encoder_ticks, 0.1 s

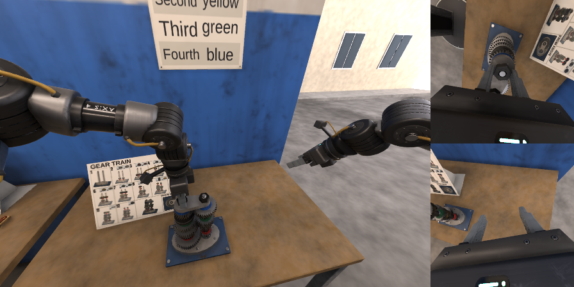R joints 139 76 -121 123 -61 2 -65, 512 -412 1115, 59 26 -76, 40 -92 0, 70. L joints 121 3 -111 101 -66 26 102, 479 26 1046, 1 0 -100, 100 7 1, 35. Torso joints 727. Base. Head -11 30. Camera 139 -18 1448, 85 -17 -50, -20 -98 0
3634,2917,666,3443,1352,2076,1311,70,3419,2081,788,3193,1303,2346,3205,35,727,0,0,2048,1918,2389

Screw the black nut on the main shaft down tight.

3633,2916,666,3442,1353,2076,1311,70,3440,2076,754,3196,1345,2360,2884,13,727,0,0,2048,1918,2389
